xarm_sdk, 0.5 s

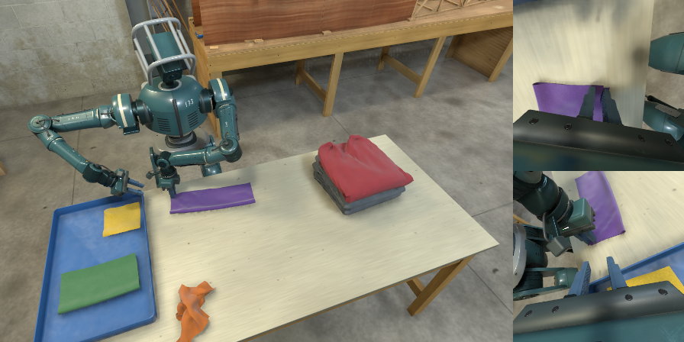R 277 -228 914, 0 71 -71, 96 -19 -18, 30. L 258 -100 815, 8 -3 -100, -94 34 -8, 14. Base. Camera 1320 -39 1938, -68 23 -70, 32 95 0
right.set_servo_cartesian([277.4, -228.4, 914.2, -165.5, -43.1, 69.0])
right.set_gripper_position(235)
left.set_servo_cartesian([258.1, -100.3, 814.8, -175.1, 0.0, -110.0])
left.set_gripper_position(111)
base.move(0.0, 0.0, 0.0)

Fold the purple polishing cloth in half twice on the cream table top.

right.set_servo_cartesian([277.2, -228.4, 914.0, -165.5, -43.1, 68.9])
left.set_servo_cartesian([255.5, -98.8, 815.7, -163.4, 0.2, -109.9])
left.set_gripper_position(110)
